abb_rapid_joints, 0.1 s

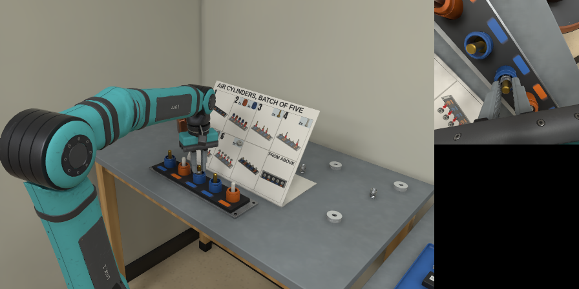R joints -43 -15 118 0 76 -47, 381 300 65, 0 0 -100, -100 0 0, 19. Base. Camera 12 -708 664, 35 83 -43, 92 -39 1
MoveAbsJ [-43.1,-14.6,118.5,0.0,76.1,-46.9], vmax, fine, tool0;
g_MoveTo 19.2;
Set_base [0.0,0.0,0.0];

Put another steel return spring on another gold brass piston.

MoveAbsJ [-43.1,-14.6,118.5,0.0,76.2,-46.9], vmax, fine, tool0;
g_MoveTo 34.2;
